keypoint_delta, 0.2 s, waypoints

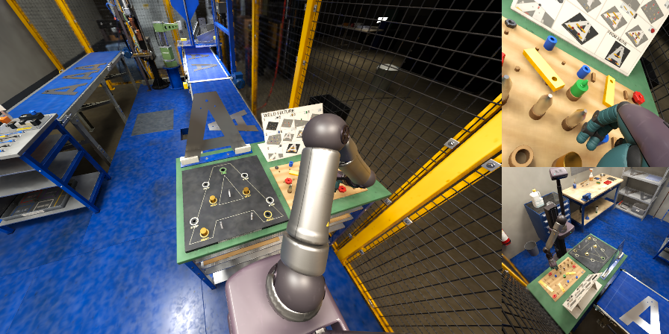R 401 684 512, 0 100 -1, 0 1 100, 38, tips 15 20 124, 24 73 126, 6 73 125, -10 40 66, -21 39 59. Base. Camera 758, 0 72 69, 100 0 0

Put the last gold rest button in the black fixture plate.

R500526500501501495501501504t500500500i500500500m500500500r500500500l500501499 B500500500
